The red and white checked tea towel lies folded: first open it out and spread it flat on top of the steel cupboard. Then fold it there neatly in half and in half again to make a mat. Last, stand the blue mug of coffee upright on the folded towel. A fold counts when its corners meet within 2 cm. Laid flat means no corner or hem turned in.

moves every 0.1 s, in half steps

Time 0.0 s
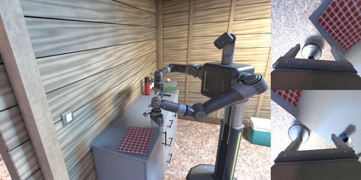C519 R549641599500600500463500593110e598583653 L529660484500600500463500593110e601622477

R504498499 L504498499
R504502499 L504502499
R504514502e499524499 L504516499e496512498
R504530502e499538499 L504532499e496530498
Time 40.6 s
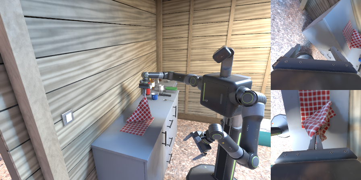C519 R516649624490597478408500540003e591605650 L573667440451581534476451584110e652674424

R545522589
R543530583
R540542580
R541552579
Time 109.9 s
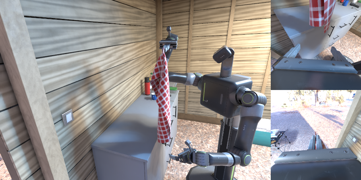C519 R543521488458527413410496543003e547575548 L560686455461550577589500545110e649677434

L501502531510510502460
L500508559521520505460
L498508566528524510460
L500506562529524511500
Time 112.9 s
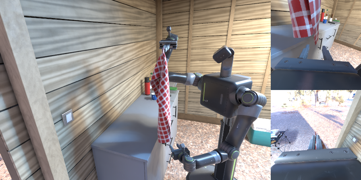C519 R543521488458527413410496543003e547575548 L559690479480517597598500520045e640678448

L491506546
L490506549
L492506548
L492506545
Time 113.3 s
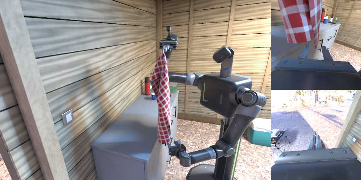C519 R543521489458527413410496543003e547575548 L556691489480517597598500520045e638678456

L492506542
L492504539
L495504534
L496502525
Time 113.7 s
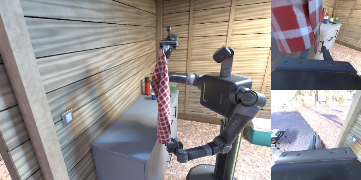C519 R543521489458527413410496543003e547575548 L554693498480517597598500520045e636678462

L499500514500498500500
hold
hold
hold
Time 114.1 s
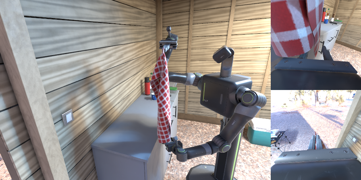C519 R543521489458527413410496543003e547575548 L553693500480517596598500521045e636678464

hold
hold
L503498500500500500460
L503498500500500500460
L503498500500500500460
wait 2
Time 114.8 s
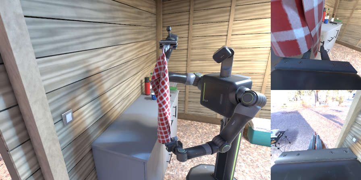C519 R543521489458527413410496543003e547575548 L554693500480517596598500521024e636678464

L503498500500500500469
hold
hold
hold
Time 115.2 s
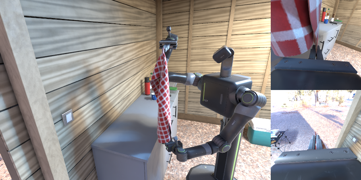C519 R543521489458527413410496543003e547575548 L554693500480517596598500521002e636678464

hold
hold
hold
hold
hold
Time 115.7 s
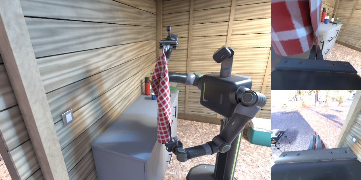C519 R543521489458527413410496543003e547575548 L554693500480517596598500521002e636678464

hold
hold
hold
R498502518501500499500 L502486493499500501500
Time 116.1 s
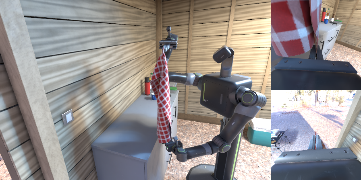C519 R543521489458527413410496542003e547575548 L554693500480517596598500521002e636678464

R491504535503502500500 L499472484
R486504547503502500500 L498462483497500503500
R484506554501502499500 L497456481
R483508561503502497500 L497450479497498503500
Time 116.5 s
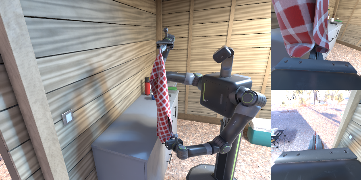C519 R539523500457529415410496544003e545575559 L552684495479519596598501521002e636677461

R479510570506504497500 L496444474496498501500
R476512581506506497500 L496434469494498503500
R474514591506506497500 L495426464493498504500
R471516596507506496500 L493422463493498504500
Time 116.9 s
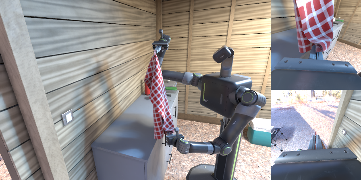C519 R532526519454534418412495547003e544576578 L551669488477524594597504523002e633676455

R469516600507508496500 L493418463493498504500
R468518599509508495500 L495418462491496505500
R468522599510508496500 L492418461491496505500
R470524598510510496500 L491416463491498505500
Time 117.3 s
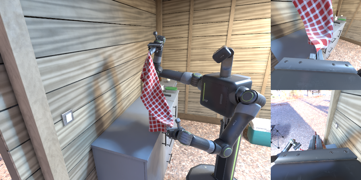C519 R524531542450541423415495553003e548578600 L548651480473530592596509525002e627670445

R470526598510512496500 L488416465490498507500
R468528596510512496500 L484416471490496507500
R468528596509510498500 L482416474490496507500
R468530596509510498500 L479414476490496507500
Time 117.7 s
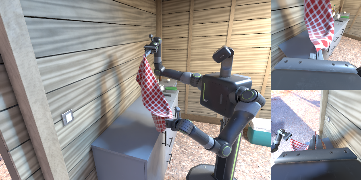C519 R517537561446546430419494558003e557581618 L545635474470536589595515526002e618660435

R468534596510512496500 L477414480490496507500
R470536595510512496500 L472416484488496505500
R470536595509512498500 L470416487488496505500
R468538593509512498500 L468416491490496507500
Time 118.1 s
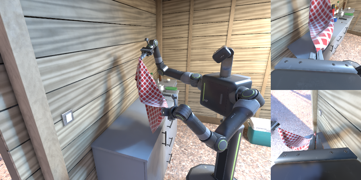C519 R508546585441553439425491565003e567583631 L537614470466543584594522527002e607645429

R470542592509512498500 L466418495490496507500
R470544592507512499500 L463420498491496505500
R469544590507512499500 L460420501491496505500
R470546586507510499500 L460424506491496505500
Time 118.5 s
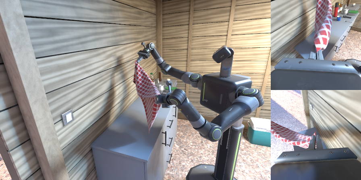C519 R500556606437557447430489571003e577584640 L528596471463548580592527527002e598627429

R472546582507510499500 L460428509491496505500
R476542575506510500500 L463438509493496504500
R481538563506508500500 L466446510496496504500
R485532552 L471454510496498504500
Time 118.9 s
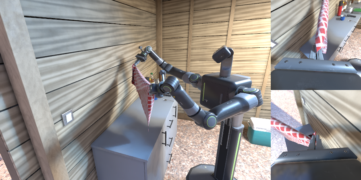C519 R494566622434559453434486574003e583584644 L519583473460550576591531528002e591611433

R486528545503504500500 L475460509496498504500
R490526539503506500500 L480466507497498503500
R492522536 L483470508
R494516529503502500500 L487472506499498501500
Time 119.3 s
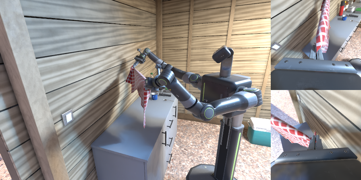C519 R490572631433560455436485576003e583585645 L513576476459552575591532527002e589600436

R495516524503502500500 L490476504
R496514520 L491480502499500501500
R499512517503502500500 L494484503499500501500
L499490501
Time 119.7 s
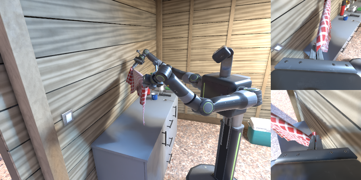C519 R488575636433561457437484576003e582586644 L510572477458553574590533527002e588593439

R507500502500502500500
R507498499
hold
hold
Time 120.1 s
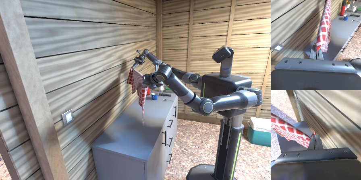C519 R488575636433560457438485577004e582586644 L510572477458553574590533528002e588593439

hold
hold
hold
hold
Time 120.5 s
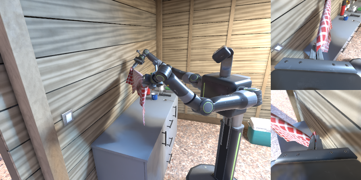C519 R488575636433560457438485577004e582586644 L510572477458553574590533528002e588593439

hold
hold
hold
hold
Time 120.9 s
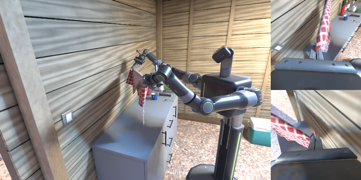C519 R488575636433560457438485577004e582586644 L510572477458553574590533528002e588593439

hold
hold
hold
hold
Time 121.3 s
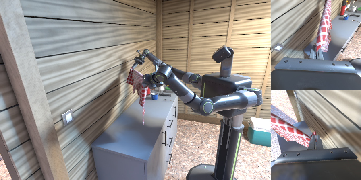C519 R488575636433560457438485577004e582586644 L510572477458553574590533528002e588593439

hold
hold
hold
hold
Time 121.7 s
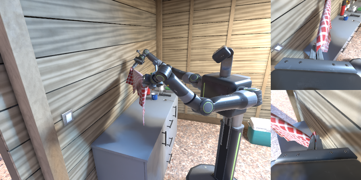C519 R488575636433560457438485577004e582586644 L510572477458553574590533528002e588593439

hold
hold
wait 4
R507502499 L504498499
R507514505 L496502504500498503500
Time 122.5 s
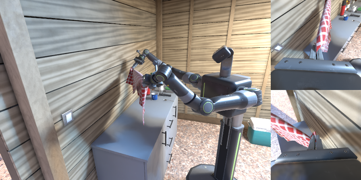C519 R488575636433560457437485577003e582586644 L510572477458553574590533528002e588593439

R507530510503500500500 L488508511498496507500
R509542513 L484512518497496508500
R511548515503500497500 L481512520497496508500
R512554519504500496500 L476514521497492511500
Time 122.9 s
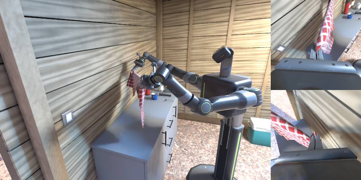C519 R488582638433561458437484576003e588585648 L506575480454552572588538529002e587594442

R512562519506500497500 L469518523495490515500
R512570522506500497500 L466522525492490518500
R513576523504498496500 L465522529492488521500
R516578523506498495500 L463522534492486524500
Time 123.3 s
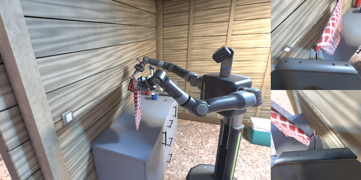C519 R489599644435565460436483575003e594583650 L497580487441549565579551533002e586600449

R516580523509500495500 L462522532492486524500
R514578522509500495500 L463522531492486524500
R514578522507500496500 L465522529493486525500
R514576522507500496500 L463522531493486525500
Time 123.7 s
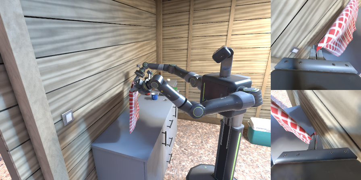C519 R490617649438569463435481574003e596586652 L488585495427541555565566537002e586608457

R516576523507500493500 L463522531492486524500
R514572522506500495500 L467520529493486522500
R512566519506500495500 L470520527495488521500
R512558516507500496500 L473516521496492517500
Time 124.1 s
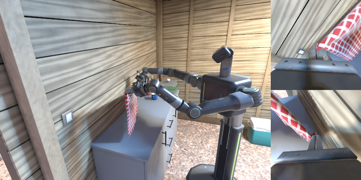C519 R491634655441574466434481573003e595597652 L479591502416530545549578539002e586614466

R512550513 L476514519496492514500
R511542512503500497500 L482512516497494511500
R509536510503500497500 L485510516497496508500
R508532509 L487506512498496507500
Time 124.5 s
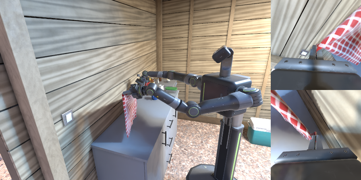C519 R492645658443576468434481572003e594603652 L473594506412524541540583538002e587614471

R508528509503500500500 L491506511500496506500
R510522508 L494506508500498506500
R508518506 L494504505
R507508502501500499500
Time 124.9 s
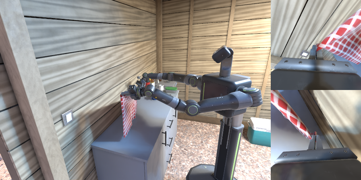C519 R492650660443576469434480572003e593607651 L470596508410521539537585539002e586612473

hold
hold
hold
R507498499
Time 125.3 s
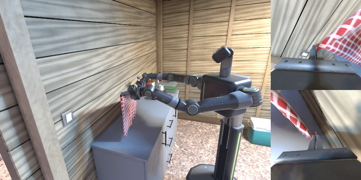C519 R492651660444577469433480572003e593608651 L470596508410521539537585539002e586611473

R507498499
hold
hold
hold
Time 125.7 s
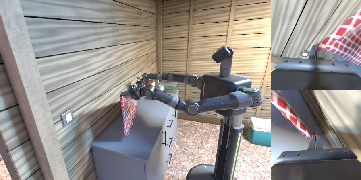C519 R492651660444577469433480572003e593608651 L470596508410521539537585539002e586611473

hold
hold
hold
hold
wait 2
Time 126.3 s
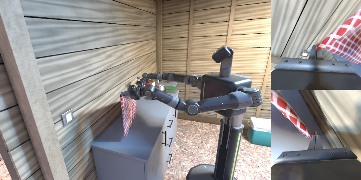C519 R492651660444577469433480572003e593608651 L470596508410521539537585539002e586611473

R513510499 L513512499500500497500
R520526498500498500500 L520530498500502494500
R526534496500498497500 L527538497500504492500
R532538493500498497500 L533540497499506487500
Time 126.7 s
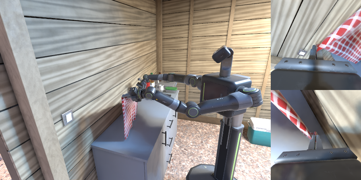C519 R495657660445577468433481571003e595609652 L472602508412525540541583538002e588617473

R540540494500498497500 L540544496499508484500
R547542495500496494500 L548546494501508480500
R551542494500496494500 L554548494500510476500
R553542493499496493500 L555548496500512473500
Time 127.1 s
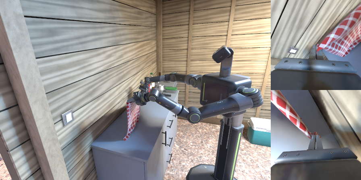C519 R503667659448579467430484570003e601609654 L482612507419538545555576535002e590626472

R554542494499496493500 L554548494501514472500
R553544496499496493500 L554548494501514472500
R553544493499494493500 L554548494501514472500
R553542493499494493500 L554548494502514469500
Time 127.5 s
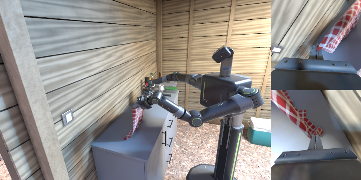C519 R514677658454581464427489568003e607609656 L493623507433553553573562529002e592632470

R553542496500494492500 L554548494502514469500
R553542496500496492500 L556548493501514472500
R553542493500496494500 L553548493503514473500
R551542494500496494500 L553546493504514475500
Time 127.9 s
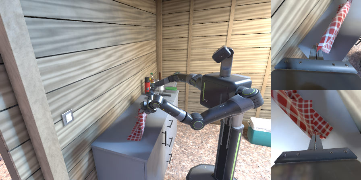C519 R525687656460583462424493565003e612611658 L504635506452565559587545522002e594636468

R547538495500496494500 L548542494504512478500
R541534495499496496500 L544538495502510482500
R537528496499496496500 L538532495502508485500
R533524497 L534528496502506487500
